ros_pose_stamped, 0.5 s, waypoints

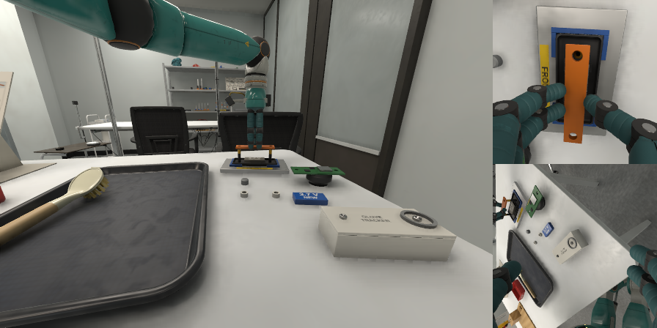R 436 -257 960, 23 60 -77, -27 -72 -64, 109, tips 0 -64 145, 12 63 146, -12 62 147. L 667 210 827, -4 -2 -100, 94 33 -4, 17, tips 0 18 146, 12 -17 147, -12 -17 147. Base. Head 22 17. Camera 178 36 922, 88 36 -29, 38 -92 0
right_pose: {position: {x: 0.4365, y: -0.2573, z: 0.9598}, orientation: {x: -0.924, y: 0.169, z: -0.061, w: 0.336}}
right_gripper: {position: 0.1095}
right_thumb: {thumb_x: 0.0000, thumb_y: -0.0641, thumb_z: 0.1452}
right_index: {index_x: 0.0115, index_y: 0.0627, index_z: 0.1464}
right_middle: {middle_x: -0.0115, middle_y: 0.0623, middle_z: 0.1469}
left_pose: {position: {x: 0.6670, y: 0.2096, z: 0.8269}, orientation: {x: -0.579, y: -0.815, z: 0.019, w: 0.012}}
left_gripper: {position: 0.0173}
left_thumb: {thumb_x: 0.0000, thumb_y: 0.0175, thumb_z: 0.1457}
left_index: {index_x: 0.0115, index_y: -0.0169, index_z: 0.1468}
left_middle: {middle_x: -0.0115, middle_y: -0.0169, middle_z: 0.1468}
base: {forward: 0.0000, left: 0.0000, turn_left: 0.000}
head: {pan: 0.391, tilt: 0.299}

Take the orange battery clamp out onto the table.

right_pose: {position: {x: 0.4363, y: -0.2574, z: 0.9600}, orientation: {x: -0.924, y: 0.169, z: -0.061, w: 0.337}}
right_gripper: {position: 0.1096}
right_thumb: {thumb_x: 0.0000, thumb_y: -0.0638, thumb_z: 0.1453}
right_index: {index_x: 0.0115, index_y: 0.0626, index_z: 0.1468}
right_middle: {middle_x: -0.0115, middle_y: 0.0617, middle_z: 0.1468}
left_pose: {position: {x: 0.5313, y: 0.1511, z: 0.8205}, orientation: {x: -0.579, y: -0.815, z: 0.022, w: 0.014}}
left_gripper: {position: 0.0025}
left_thumb: {thumb_x: 0.0000, thumb_y: 0.0092, thumb_z: 0.1428}
left_index: {index_x: 0.0115, index_y: -0.0104, index_z: 0.1449}
left_middle: {middle_x: -0.0115, middle_y: -0.0103, middle_z: 0.1449}
head: {pan: 0.393, tilt: 0.297}
